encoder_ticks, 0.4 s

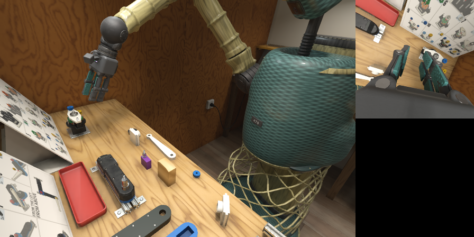R joints 150 24 26 100 -55 -44 15, 831 -204 215, 43 0 -90, 41 -89 19, 36. Torso joints 455. Base. Camera 814 501 485, -37 -79 -49, -92 40 4
3756,2318,2345,3188,1426,1549,2221,36,455,0,0,2048

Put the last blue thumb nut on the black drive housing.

3802,2269,2367,3286,1438,1585,2313,36,455,0,0,2048
